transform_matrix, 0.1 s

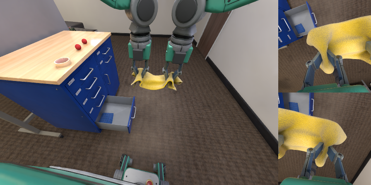R 451 -55 867, 0 0 -100, -1 -100 0, 9. L 450 72 867, 1 -1 -100, 0 -100 1, 9. Base. Camera 121 17 1112, 67 12 -74, 18 -98 0
right matrix: 1.000 -0.005 0.003 0.451 -0.005 -1.000 -0.002 -0.055 0.003 0.002 -1.000 0.867; gripper: 0.009
left matrix: 1.000 -0.005 0.005 0.450 -0.005 -1.000 -0.006 0.072 0.005 0.006 -1.000 0.867; gripper: 0.009
base: 0.000 0.000 0.000

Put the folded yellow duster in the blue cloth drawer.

right matrix: 1.000 0.001 0.003 0.452 0.001 -1.000 -0.007 -0.057 0.003 0.007 -1.000 0.866; gripper: 0.005
left matrix: 1.000 0.003 0.004 0.451 0.003 -1.000 -0.002 0.074 0.004 0.002 -1.000 0.866; gripper: 0.005
base: 0.004 -0.013 0.025
